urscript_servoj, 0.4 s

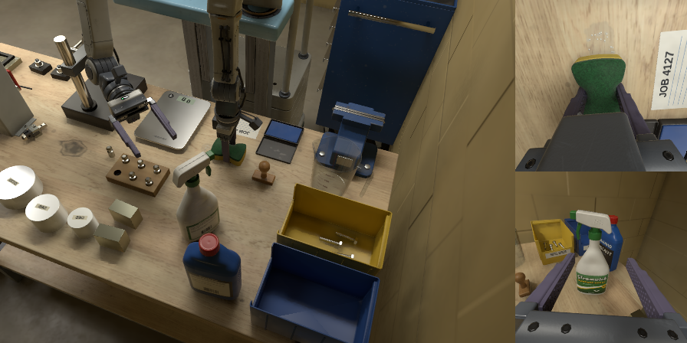R joints -16 55 103 132 62 16, 820 134 229, 52 83 -21, 85 -53 0, 80. L joints 7 53 122 4 5 -97, 623 226 18, 0 -1 -100, -100 -6 0, 43. Torso joints 880. Camera 1284 537 891, -57 -19 -80, -35 94 2
servoj([-0.2755, 0.9657, 1.7980, 2.3055, 1.0903, 0.2803]) # right
rq_move(0) # right
servoj([0.1243, 0.9293, 2.1220, 0.0631, 0.0912, -1.7014]) # left
rq_move(117) # left
set_torso([0.880])

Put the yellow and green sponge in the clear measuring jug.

servoj([-0.2758, 0.9653, 1.7975, 2.3056, 1.0893, 0.2809]) # right
servoj([0.1951, 0.9376, 2.1079, 0.0165, 0.0981, -1.7257]) # left
rq_move(122) # left
